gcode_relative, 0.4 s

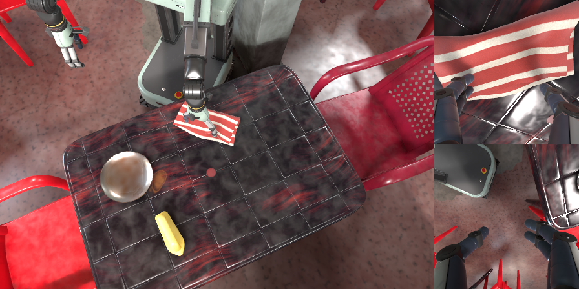R 515 -104 960, 0 0 -100, 89 45 0, 60, tips 0 -39 146, 12 38 147, -12 38 147. L 522 355 751, 6 8 -99, 24 97 10, 113, tips 0 66 146, 12 -63 147, -12 -66 147. Camera 939 591 1860, -31 -13 -94, -38 92 0

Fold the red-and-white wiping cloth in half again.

T1 G91 G1 X0.0 Y0.0 Z0.0 A0.0 B0.0 C0.0 S60.6
T2 G91 G1 X-8.9 Y24.6 Z6.1 A-3.2 B2.2 C10.4 S113.4
T2 M100 (index) 0.0 -4.0 -0.3
